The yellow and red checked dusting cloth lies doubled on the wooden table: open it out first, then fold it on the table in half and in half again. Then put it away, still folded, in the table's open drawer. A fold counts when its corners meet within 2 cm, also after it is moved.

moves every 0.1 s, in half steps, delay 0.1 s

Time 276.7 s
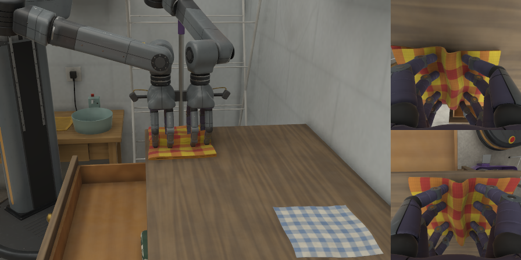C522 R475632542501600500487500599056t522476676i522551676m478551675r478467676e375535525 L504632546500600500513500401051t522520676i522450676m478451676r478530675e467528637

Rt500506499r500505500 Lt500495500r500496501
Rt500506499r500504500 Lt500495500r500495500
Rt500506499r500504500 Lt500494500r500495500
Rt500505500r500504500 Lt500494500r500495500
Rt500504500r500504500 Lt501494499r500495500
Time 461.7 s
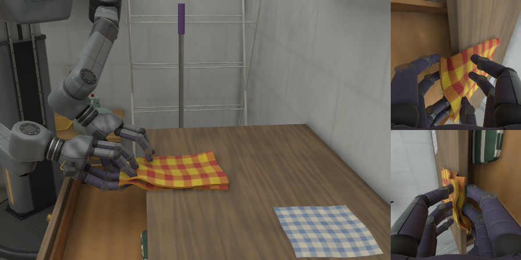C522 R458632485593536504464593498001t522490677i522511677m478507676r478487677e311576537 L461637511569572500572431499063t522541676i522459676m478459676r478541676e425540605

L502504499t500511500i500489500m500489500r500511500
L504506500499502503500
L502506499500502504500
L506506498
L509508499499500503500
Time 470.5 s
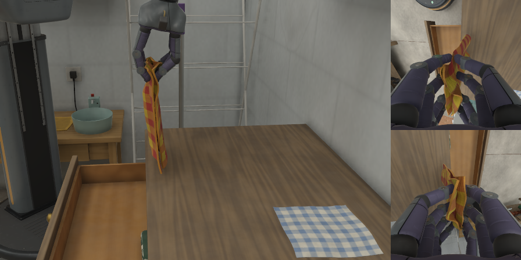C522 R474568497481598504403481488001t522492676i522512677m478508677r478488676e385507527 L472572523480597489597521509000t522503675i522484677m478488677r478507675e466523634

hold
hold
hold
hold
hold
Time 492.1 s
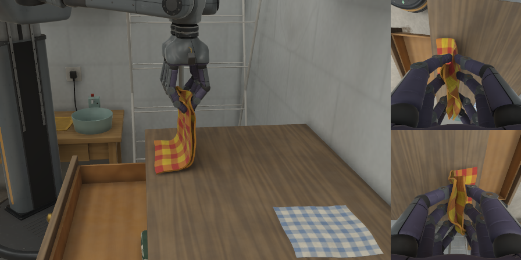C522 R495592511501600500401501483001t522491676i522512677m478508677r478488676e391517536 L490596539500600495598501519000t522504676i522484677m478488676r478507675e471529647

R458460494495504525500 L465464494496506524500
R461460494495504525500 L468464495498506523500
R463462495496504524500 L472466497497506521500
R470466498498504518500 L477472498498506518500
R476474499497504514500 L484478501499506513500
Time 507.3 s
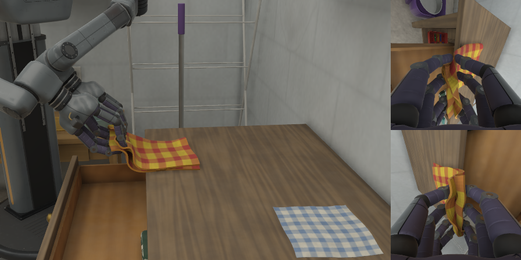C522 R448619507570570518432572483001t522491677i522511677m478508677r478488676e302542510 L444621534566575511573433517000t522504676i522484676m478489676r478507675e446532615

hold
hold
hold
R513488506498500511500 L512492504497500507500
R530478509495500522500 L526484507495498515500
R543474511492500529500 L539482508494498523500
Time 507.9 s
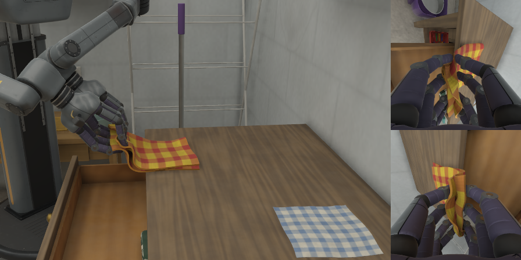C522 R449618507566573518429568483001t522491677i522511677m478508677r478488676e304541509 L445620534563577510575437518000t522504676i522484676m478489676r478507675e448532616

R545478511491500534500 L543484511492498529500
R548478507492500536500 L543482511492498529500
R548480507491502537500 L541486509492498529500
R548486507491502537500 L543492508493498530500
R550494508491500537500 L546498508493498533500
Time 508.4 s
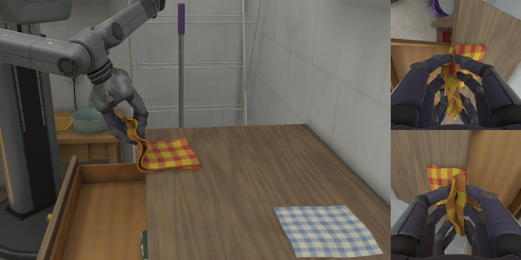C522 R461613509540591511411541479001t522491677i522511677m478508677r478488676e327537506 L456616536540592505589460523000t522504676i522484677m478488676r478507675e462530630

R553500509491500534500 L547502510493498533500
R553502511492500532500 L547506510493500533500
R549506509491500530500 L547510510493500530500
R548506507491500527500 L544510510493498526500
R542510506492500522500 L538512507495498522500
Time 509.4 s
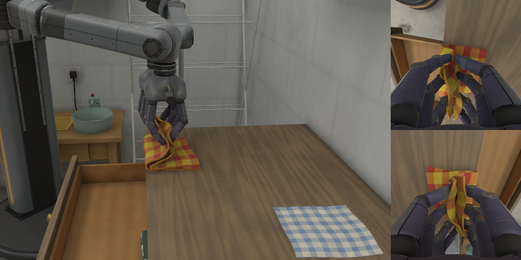C522 R480616513500600501403500477001t522491676i522511677m478508677r478489676e376531524 L473619539501600495596500526000t522504676i522484677m478488676r478507675e469536647

hold
hold
hold
hold
hold
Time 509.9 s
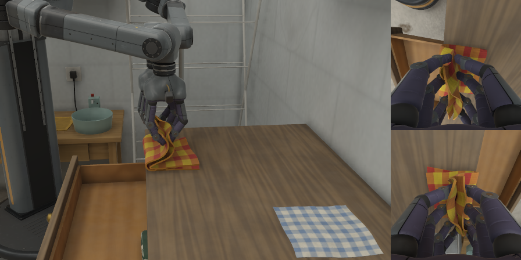C522 R480616512500600501403501477001t522491676i522511677m478508677r478489676e376531524 L473619539501600495596500526000t522504676i522484677m478488676r478507675e469536647

R507500500499500503500 L506502501501500502500
R516500502 L512504504500498504500
R519502504499498506500 L515504505499498506500
R518502502499498506500 L518504505499498506500
R518502502498498504500 L515504505500498504500
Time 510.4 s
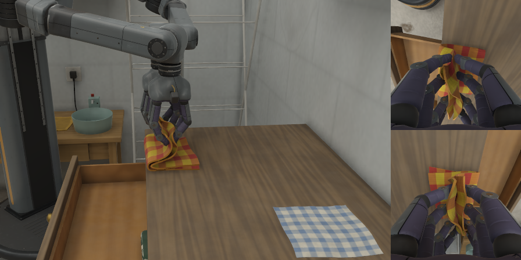C522 R482617513498600501403498477001t522491676i522512677m478508677r478489676e381530528 L475620540499600495596503527000t522504676i522484677m478488676r478507675e469536647

R516502502498500504500 L512502504500500504500
hold
Li500551466
hold
hold
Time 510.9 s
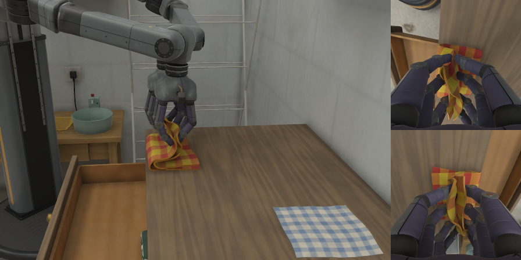C522 R485617513495600500403495476001t522491676i522512677m478508677r478489676e387529534 L478620540496600495596505528000t522504676i522484677m478488676r478507675e469536647

hold
L501502502
R502500499
R506506501 L502506503
R509512503 L506512506501498502500
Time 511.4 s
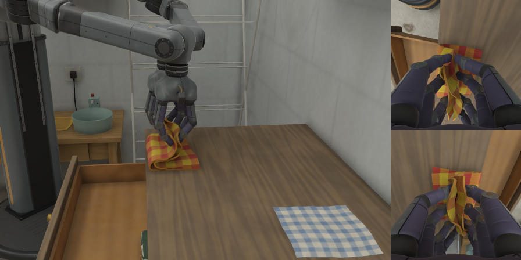C522 R485618513495600500403495476001t522491676i522512677m478508677r478489676e387529534 L478620540496600495596505528000t522504676i522484677m478488676r478507675e469536647

R510514505 L510516508
R513516506 L509516506
R513518506 L509518506502500499500
R512518504499500498500 L509518506
R512516504498500497500 L509514506503498498500
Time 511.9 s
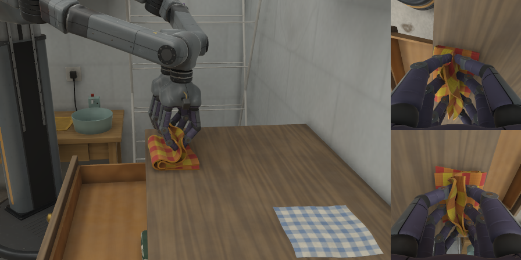C522 R489622515495600501403495476001t522491676i522512677m478508677r478489676e393529542 L481625542496600496596505529000t522504676i522484677m478488676r478507675e469538647

R509516503 L508512505
R507510503499500498500 L502508503
L499506503502500499500
hold
hold
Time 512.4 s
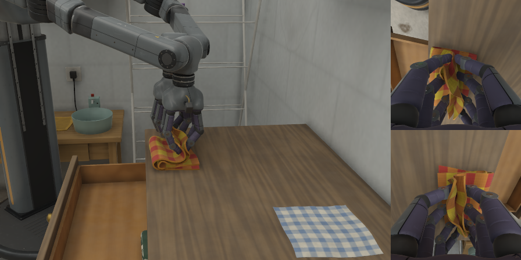C522 R491625516497600500403497476001t522491676i522512677m478508677r478489676e396529548 L482627542497600497595504530000t522504676i522484677m478488676r478507675e468538647

R501506494502500492500 L501502497505500492500
R505508492504500483500 L502504496507500486500
R502510489503500479500 L502508492509500480500
R502510489504502476500 L502510492509500477500
R502510492504502481500 L502508496510500482500
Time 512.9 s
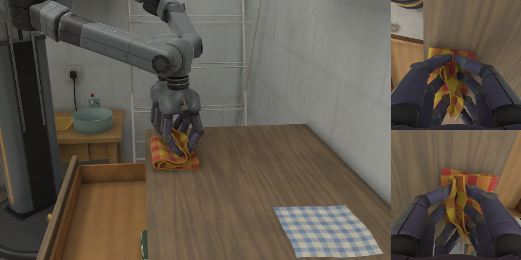C522 R492626515509600502403509476001t522491676i522511677m478508677r478489676e387533537 L483628541508600502595491530000t522504676i522484677m478488676r478507675e467536643

R502506496503500491500 L503506501505500490500
hold
hold
hold
R498488497 L497496502500500500500
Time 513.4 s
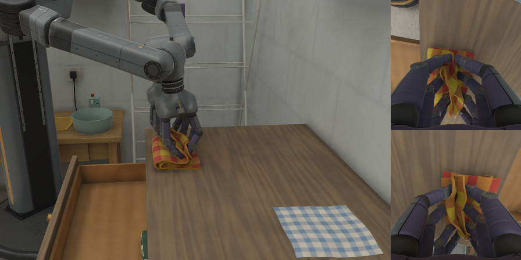C522 R492627514515599504404515477001t522491677i522511677m478508677r478489676e382536531 L484628541515599504594485530000t522504676i522484677m478488676r478507675e466535640

R492472495501500497500 L491482501499500498500
R481456496501500494500 L481468500498502494500
R468446495503502493500 L473458498499504491500
R460438493505502490500 L467448497500504488500
R460434493505502490500 L467442497501506487500
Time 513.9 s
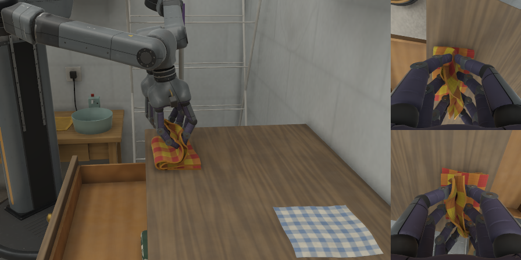C522 R488617513519598505405520477001t522491677i522511677m478508677r478489676e373534523 L480620540519598502594481528000t522504676i522484677m478489676r478507675e468533642

R468430492502504499500 L482436498501508497500
R481426493501504509500 L497432499498510508500
R493422497500506514500 L510428501497512514500
R500422500498506516500 L514428500498512516500
R509424499498508511500 L521428499498512511500
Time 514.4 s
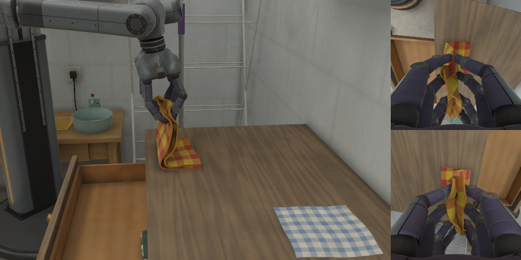C522 R482600512517598505403518481001t522491676i522511677m478508677r478489676e364528514 L477603539518598499596483521000t522504676i522484677m478489676r478507675e472526645

R518430498499508506500 L529432498499512506500
R528434499500508504500 L538436499500510504500
R532434498499508506500 L542436499500506504500
R527430497499504506500 L534434497500504504500
R516428495498502508500 L518430495499502506500
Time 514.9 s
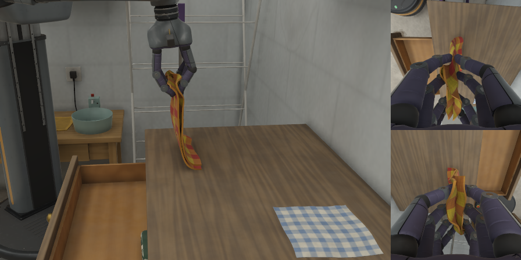C522 R488579511511599503401511488001t522491676i522511677m478508677r478489676e374518518 L486583539510599496599490512000t522504676i522484677m478488676r478507675e474519647

R503436491497500514500 L502438492499500513500
R490448488497500521500 L488450489497500521500
R465472489497500528500 L464474488498502527500
R443492489495500532500 L443494489498502530500
R429502486496500531500 L430504488496502531500
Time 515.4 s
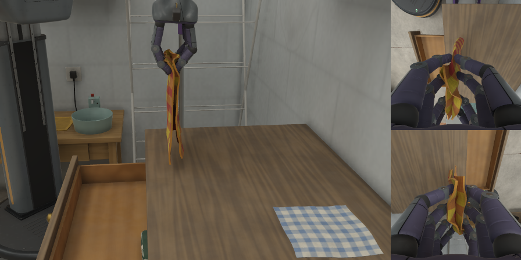C522 R484566509492600501401492489001t522491676i522512677m478508677r478489676e384507526 L482570536492600494599508511000t522504676i522484677m478488676r478507675e474515645

R425502487498500530500 L426504488496502531500
R424504489497500528500 L425506491497502528500
R431510492496498527500 L431512492497502525500
R446528494496498524500 L446528494499500520500
R465542497499500520500 L465542497499500513500
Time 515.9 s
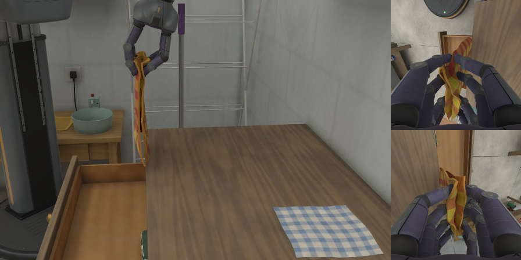C522 R464568506467594497406467489001t522492676i522512677m478508677r478489676e381507522 L461572533467594491594534509000t522503676i522484677m478488676r478507675e472523643

R482544498500500514500 L483542499
R494536499 L496536500
R498518501 L499520503501500502500
R498504501
hold
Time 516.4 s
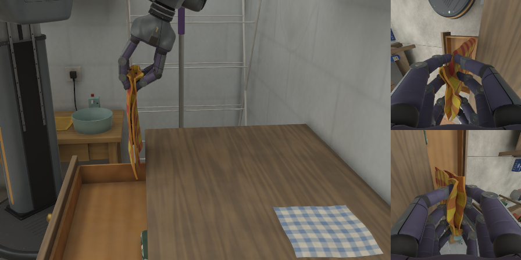C522 R460576505460591497409460489001t522492676i522512677m478508677r478489676e382511524 L458581533463592491592538509000t522503676i522484677m478488676r478507675e470529644

L500500500
hold
hold
hold
hold
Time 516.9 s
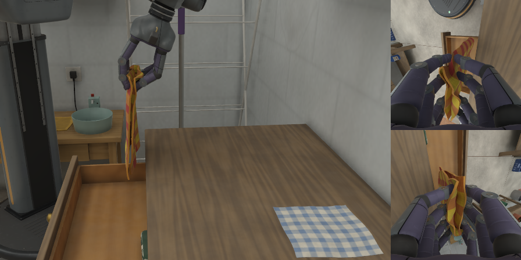C522 R460576505460592497409460489001t522492676i522512677m478508677r478489676e382511524 L458581533463593491592538509000t522503676i522484677m478488676r478507675e470529643

hold
hold
hold
hold
hold
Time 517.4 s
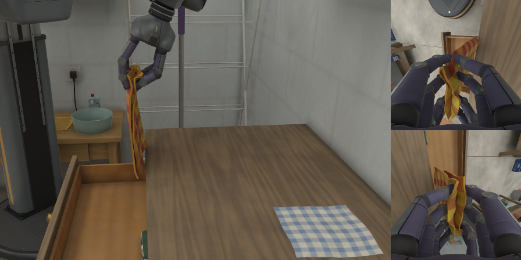C522 R460576505460592497409460489001t522492676i522512677m478508677r478489676e382511524 L458581533463593491592538509000t522503676i522484677m478488676r478507675e470529643

hold
hold
hold
hold
hold
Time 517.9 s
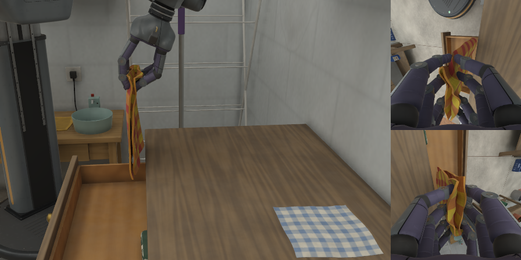C522 R460576505460592497409460489001t522492676i522512677m478508677r478489676e382511524 L458581533463593491592538509000t522503676i522484677m478488676r478507675e470529643

hold
hold
hold
hold
hold
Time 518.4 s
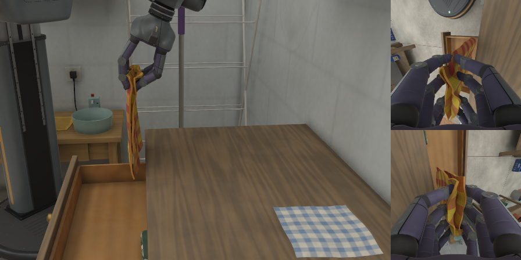C522 R460576505460592497409460489001t522492676i522512677m478508677r478489676e382511524 L458581533463593491592538509000t522503676i522484677m478488676r478507675e470529643

hold
hold
hold
hold
hold
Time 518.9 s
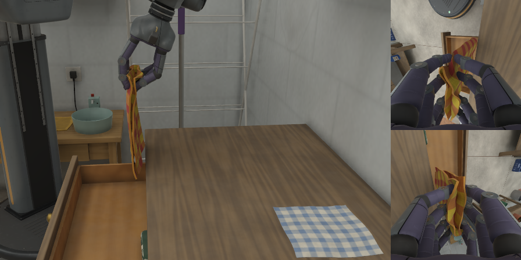C522 R460576505460592497409460489001t522492676i522512677m478508677r478489676e382511524 L458581533463593491592538509000t522503676i522484677m478488676r478507675e470529643

hold
hold
hold
hold
hold
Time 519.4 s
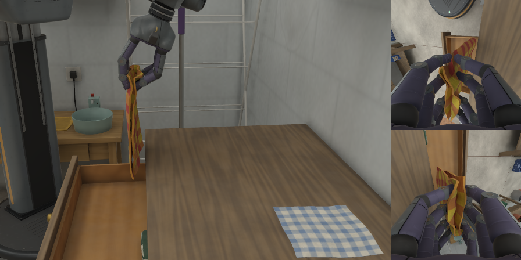C522 R460576505460592497409460489001t522492676i522512677m478508677r478489676e382511524 L458581533463593491592538509000t522503676i522484677m478488676r478507675e470529643

hold
hold
hold
hold
hold
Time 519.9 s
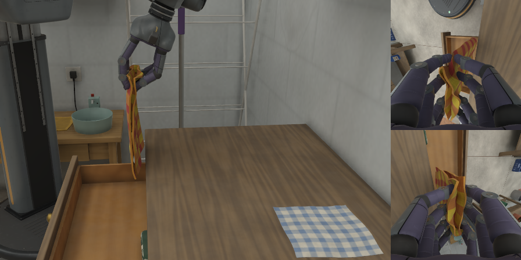C522 R460576505460592497409460489001t522492676i522512677m478508677r478489676e382511524 L458581533463593491592538509000t522503676i522484677m478488676r478507675e470529643

hold
hold
hold
hold
hold
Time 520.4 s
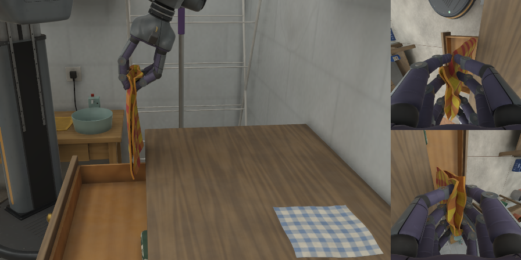C522 R460576505460592497409460489001t522492676i522512677m478508677r478489676e382511524 L458581533463593491592538509000t522503676i522484677m478488676r478507675e470529643

hold
hold
hold
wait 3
R503480501500500496500 L504480502500500496500
R510460501501500490500 L511460502501500490500
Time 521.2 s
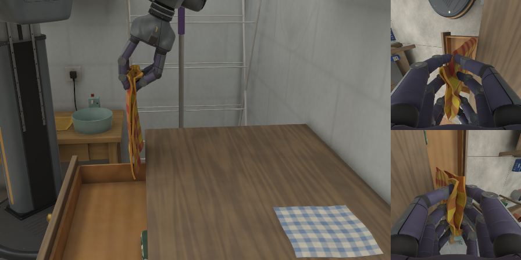C522 R460576505460592497409460489001t522492676i522512677m478508677r478489676e382511524 L458580533464593491592537509000t522503676i522484677m478488676r478507675e470529643

R525450503501500480500 L525450503502500484500
R539454506503502472500 L539454506504498476500
R556466506505502468500 L558466508503498472500
R569480508505500468500 L570480509504500469500
R575492509503500467500 L576492511504498469500
